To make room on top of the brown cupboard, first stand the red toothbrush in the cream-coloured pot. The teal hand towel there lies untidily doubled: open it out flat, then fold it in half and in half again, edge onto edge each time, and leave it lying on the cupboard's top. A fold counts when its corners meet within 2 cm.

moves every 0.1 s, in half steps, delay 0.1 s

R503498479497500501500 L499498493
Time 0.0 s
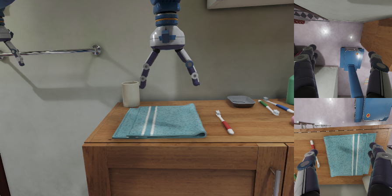C514 R510522392502600496400502510126t500425646i512574647m488574647e522443312 L348507467500600500599500489126t500575645i512426647m488426647e340420387

R506496474
hold
hold
hold
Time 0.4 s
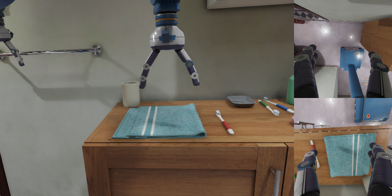C514 R510521392501600494401501510126t500425646i512574647m488574647e521441313 L348507468500600500599500489126t500575645i512426647m488426647e340420387

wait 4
R506498478t500501500i500499500m500499500
R519506485502500501500t500512500i500488500m500488500
R536516495
R556528509502502501500t500511499i500489499m500489499
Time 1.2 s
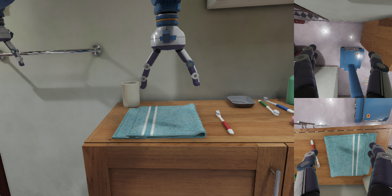C514 R512523392501600495400501510118t500432646i512567647m488567647e521442314 L348507467500600500599500489126t500575645i512426647m488426647e340420387

R571536519504502502500t500507499i500490499m500490499
R578538527504500500500t500506500i500489500m500489500
R582540529504500500500t500506500i500488500m500488500
R584542532505500498500t500506500i500488499m500488499
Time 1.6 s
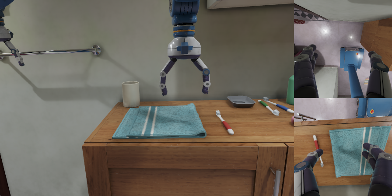C514 R527531400500600496401500510095t500442646i512554647m488554647e517436327 L348507468500600500599500489126t500575645i512426647m488426647e340420386

R582542533505502498500t500507500i500488495m500488495
R583542536505502498500t500508500i500488489m500488489
R579540534505500498500t500509500i500487486m500487486
R576540532505500498500t500509496i500489489m500489489
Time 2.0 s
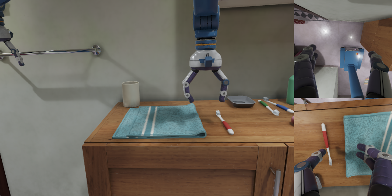C514 R542539407499600498401500511074t500449646i512539642m488539642e513438340 L348507468500600500599500489126t500575645i512426647m488426647e340420386

R568536529505502498500t500509493i500489494m500489494
R550528520505500498500t500509489i500490498m500490498
R531516510505500498500t500512487i500494499m500494499
R512504499t500511490i500495499m500495499
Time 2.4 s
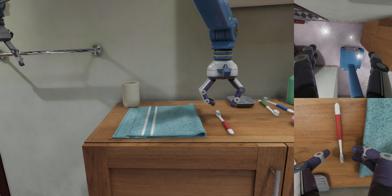C514 R557548416500600501401499511045t500462637i512524631m488524631e509454357 L348507468500600500599500489126t500575645i512426647m488426647e340420386

R502496492t500509495
Rt500506499i500498500m500498500
Rt500505500
Rt500505500
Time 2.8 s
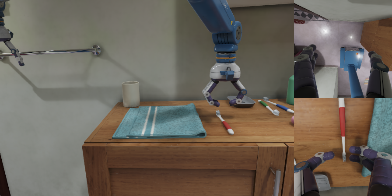C514 R559549417500600502401500511032t500473630i512521630m488521630e508455358 L348507468500600500599500489126t500575645i512426647m488426647e340420386

Rt500506498i500498499m500498499
R497494483t500501500i500499500m500499500
R495492482t500502499i500497499m500497499
Rt500500501i500501501m500501501
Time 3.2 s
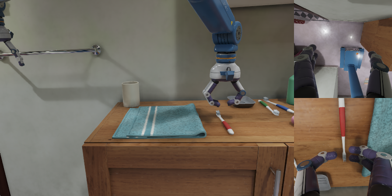C514 R559549417500600502401500511025t500478629i512520630m488520630e508455358 L348507468500600500599500489126t500575645i512426647m488426647e340420387

R496492485
hold
Ri500501500m500501500
R496506485
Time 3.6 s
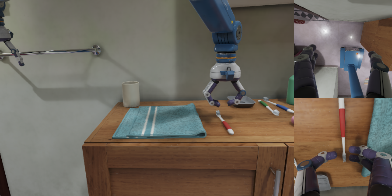C514 R559549417500600502401500511025t500478630i512521631m488521631e509454357 L348507468500600500599500489126t500575645i512426647m488426647e340420386

R498524481
R498540481
R497544483
R495534487500500500500
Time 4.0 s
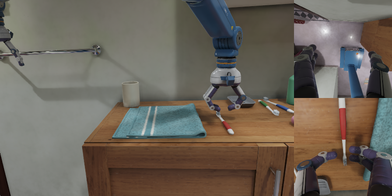C514 R559554416500600502401500511026t500478630i512521631m488521631e508458358 L348507467500600500599500489126t500575645i512426647m488426647e340420386

R495512487
hold
hold
hold
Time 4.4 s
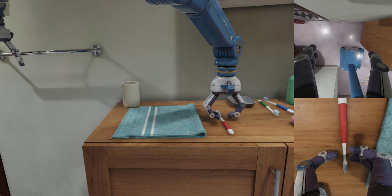C514 R559559416499600502401499511026t500478630i512521631m488521631e508462360 L348507468500600500599500489126t500575645i512426647m488426647e340420386

R495496487
R495502487
R495504487
R495504487
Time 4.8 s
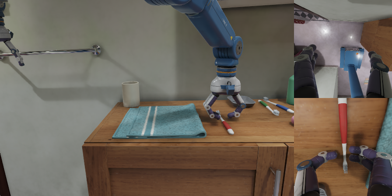C514 R559560416499600502401499511026t500478630i512521631m488521631e508463360 L348507468500600500599500489126t500575645i512426647m488426647e340420386

R494504486
R494504486
R494504486
R494492486
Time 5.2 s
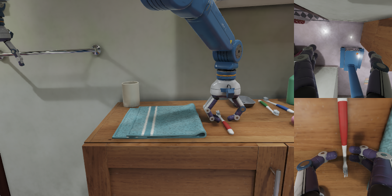C514 R559562416499600502401499511025t500478629i512521630m488521631e507465361 L348507467500600500599500489126t500575645i512426647m488426647e340420386

hold
hold
hold
hold
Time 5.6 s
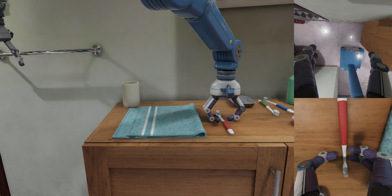C514 R559562416499600502401499511025t500478629i512521630m488521631e507465361 L348507468500600500599500489126t500575645i512426647m488426647e340420387

Rt500499500
Rt500505500i500495500m500495500
hold
Ri500495500m500495500
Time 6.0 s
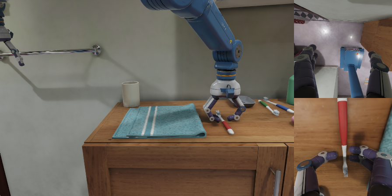C514 R559562416499600502401499511024t500479629i512520631m488520631e507465361 L348507468500600500599500489126t500575645i512426647m488426647e340420386

R495494487t500503500i500495500m500495500
Rt500502500i500495500m500495500
R494494486t500502500i500495500m500495500
Rt500503500i500495500m500495500
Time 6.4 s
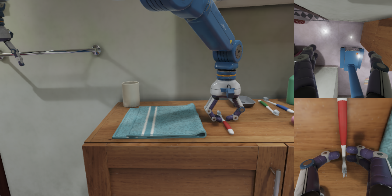C514 R559562416499600502401499511013t500484629i512514630m488514631e507465361 L348507468500600500599500489126t500575645i512426647m488426647e340420386

Rt500504500i500495500m500495500
Rt500504500i500495500m500495500
Rt500499500i500501500m500495500
Rt500500499i500499499m500500499
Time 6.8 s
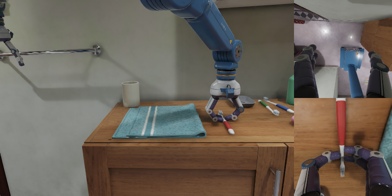C514 R559562416499600502401499511005t500487630i512510631m488508631e507465361 L348507468500600500599500489126t500575645i512426647m488426647e340420386

Rt500503498i500498499m500499499
R496496485i500497499
hold
Ri500497499m500498499
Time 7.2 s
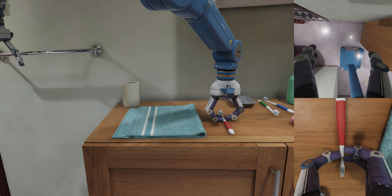C514 R559562416499600502401499511005t500487629i512510630m488508630e507465361 L348507468500600500599500489126t500575645i512426647m488426647e340420386

hold
hold
R494494486
hold
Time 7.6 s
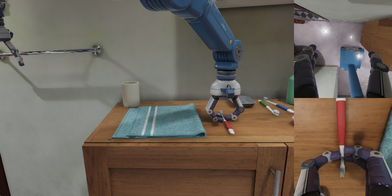C514 R559562416499600502401499511004t500487629i512510630m488508630e507465361 L348507468500600500599500489126t500575645i512426647m488426647e340420386

hold
hold
hold
R494486486
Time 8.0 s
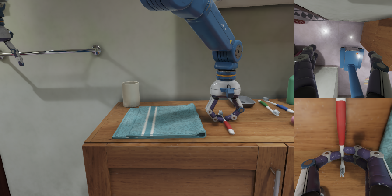C514 R559562416499600502401499511004t500487629i512509630m488508630e507465361 L348507468500600500599500489126t500575645i512426647m488426647e340420386

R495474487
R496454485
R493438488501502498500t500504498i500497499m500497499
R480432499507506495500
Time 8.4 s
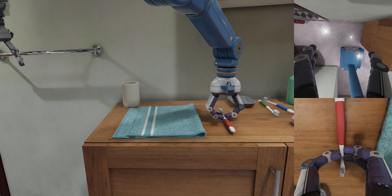C514 R559559416499600502401499510004t500487629i512509630m488507630e508461360 L348507468500600500599500489126t500575645i512426647m488426647e340420386

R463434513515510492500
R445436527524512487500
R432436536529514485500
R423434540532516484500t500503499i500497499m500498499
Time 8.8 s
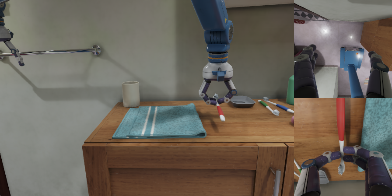C514 R552547421505599513401503515001t500489628i512508630m488506630e510445352 L348507468500600500599500489126t500575645i512426647m488426647e340420387

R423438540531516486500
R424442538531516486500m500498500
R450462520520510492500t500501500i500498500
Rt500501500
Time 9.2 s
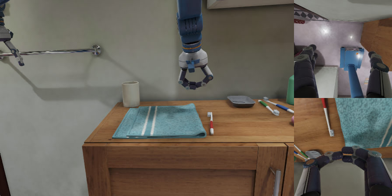C514 R537534433518592534404509527000t500492627i512505629m488504629e508432345 L348507467500600500599500489126t500575645i512426647m488426647e340420387

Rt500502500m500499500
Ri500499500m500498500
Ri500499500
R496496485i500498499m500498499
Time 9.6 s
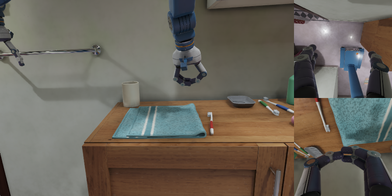C514 R535532435519591537405509529000t500493628i512504629m488503630e508431344 L348507468500600500599500489126t500575645i512426647m488426647e340420386

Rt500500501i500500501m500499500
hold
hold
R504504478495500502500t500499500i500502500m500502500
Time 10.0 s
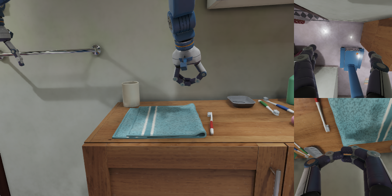C514 R534532435519591537405509529000t500492629i512504630m488503630e508431344 L348507468500600500599500489126t500575645i512426647m488426647e340420386

R512514470491500505500t500494500i500507500m500508500
R525528459483502507500t500490501i500513500m500514500
R534538448477502511500t500490501i500512501m500513501
R540546440472500513500
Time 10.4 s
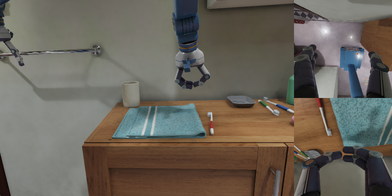C514 R537536432517593531404508528004t500488629i512509630m488509630e509433345 L348507468500600500599500489126t500575645i512426647m488426647e340420386

R544550437471500515500i500504500m500504500
R542548440471502515500
R538544445472502513500
R529534454478500509500
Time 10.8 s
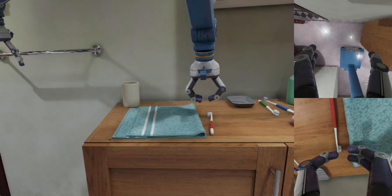C514 R546547421506599512404503527019t500481630i512518631m488517631e509442351 L348507468500600500599500489126t500575645i512426647m488426647e340420386

R519520465486500506500
R510508474492500503500
hold
hold
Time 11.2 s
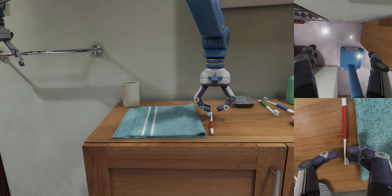C514 R550553415500600501404500526019t500481630i512518631m488518630e509450356 L348507468500600500599500489126t500575645i512426647m488426647e340420386

hold
R498514490498502499500
R495532491
R495536491
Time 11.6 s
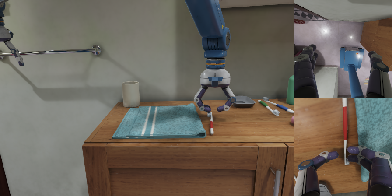C514 R550554415500600500404500526020t500481630i512518631m488518630e508451357 L348507467500600500599500489126t500575645i512426647m488426647e340420386

R495524491
R498516490
R499510488
R499504488
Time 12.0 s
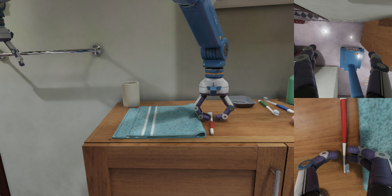C514 R550561416500600500404500526020t500481630i512518631m488518630e507456360 L348507468500600500599500489126t500575645i512426647m488426647e340420386

R499498488
hold
hold
Rt500506500i500495500m500495500
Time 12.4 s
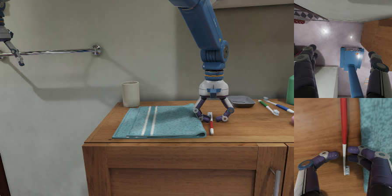C514 R550562416500600500404500526019t500481630i512518631m488518630e507457360 L348507468500600500599500489126t500575645i512426647m488426647e340420386

hold
Ri500495500m500495500
Rt500503500i500495500m500495500
Rt500503500i500495500m500495500
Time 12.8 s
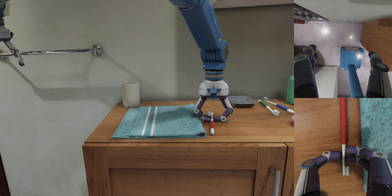C514 R550562416500600500404500526010t500486630i512514631m488513630e507457360 L348507468500600500599500489126t500575645i512426647m488426647e340420386

R499496488i500495500m500495500
Rt500499500i500500499m500495500
Rt500499500i500499500m500499500
Rt500503499i500497499m500498499
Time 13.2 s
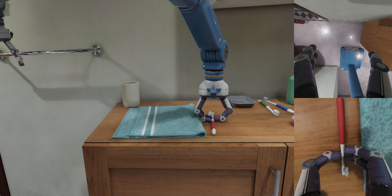C514 R550562416500600500404500526005t500488630i512510631m488509631e507457360 L348507467500600500599500489126t500575645i512426647m488426647e340420386

Rt500506497i500495498m500497498
Rt500507496i500494497m500495497
hold
Rt500506497
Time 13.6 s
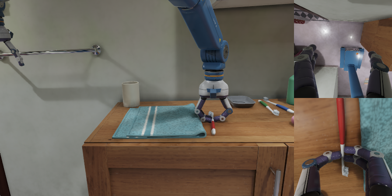C514 R550562416500600500404500526003t500489629i512510630m488508630e507457360 L348507468500600500599500489126t500575645i512426647m488426647e340420386

hold
hold
hold
R499498488
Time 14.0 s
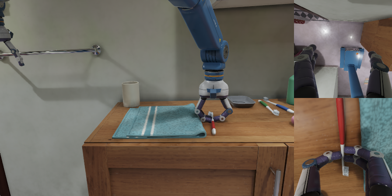C514 R550563416500600500404500526002t500489629i512510630m488508630e507457360 L348507468500600500599500489126t500575645i512426647m488426647e340420386

hold
R501496489
hold
hold
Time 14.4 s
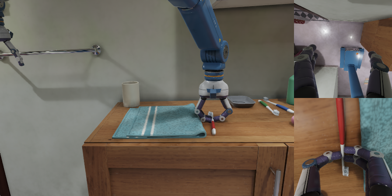C514 R550563416500600500404500526002t500489629i512509630m488508630e507457360 L348507467500600500599500489126t500575645i512426647m488426647e340420386

R499496488
hold
hold
R499488488
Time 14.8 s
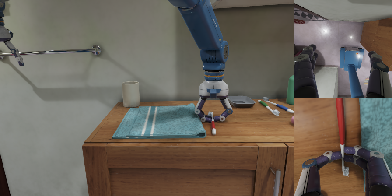C514 R550563416500600500404500526002t500489629i512509630m488508630e507457360 L348507467500600500599500489126t500575645i512426647m488426647e340420386

R499480488
R501474489
R499470488
R500460487
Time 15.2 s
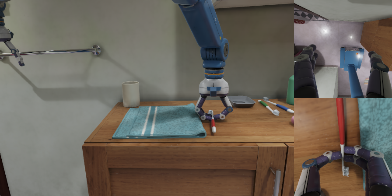C514 R550560416500600500404500526002t500489629i512510630m488508630e507455359 L348507468500600500599500489126t500575645i512426647m488426647e340420386

R496450489501502498500
R487446498504504495500
R475446510511506492500
R459444525520508487500
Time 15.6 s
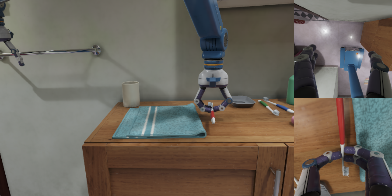C514 R549552417501600502404500527002t500489629i512510630m488508630e508448356 L348507468500600500599500489126t500575645i512426647m488426647e340420387

R448440535525510485500
R441438540529510485500
R438440541530510484500
R438442541530512484500
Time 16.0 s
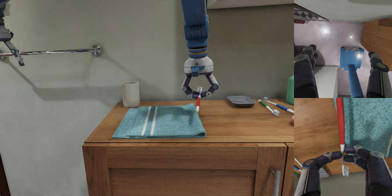C514 R539541426511598518406504533002t500489629i512510630m488508630e508436349 L348507468500600500599500489126t500575645i512426647m488426647e340420387

R439444539530512484500
R438442541530510484500
R437444543530510484500
R436446545532510484500
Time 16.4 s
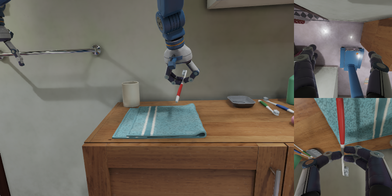C514 R527530438525589537409508541002t500489629i512510630m488508630e502426348 L348507468500600500599500489126t500575645i512426647m488426647e340420387

R435450546532510484500
R436452549532512484500
R437454552532512484500
R437458556532510484500
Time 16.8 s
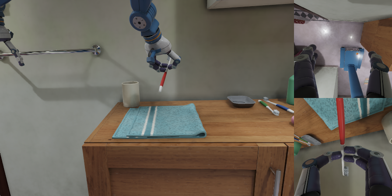C514 R513517451540574555414509550002t500489629i512510630m488508630e484416358 L348507468500600500599500489126t500575645i512426647m488426647e340420386

R434462559534510485500
R432466563535510483500
R431470564533510483500
R431474564532508484500
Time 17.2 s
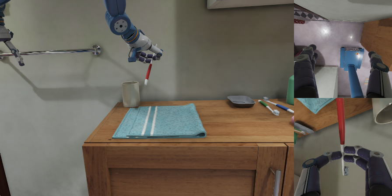C514 R500509465552554566419507558002t500489629i512510630m488508630e461416370 L348507468500600500599500489126t500575645i512426647m488426647e340420386

R434476563532508484500
R439478557529508485500
R447482545524508487500
R458486535520506492500
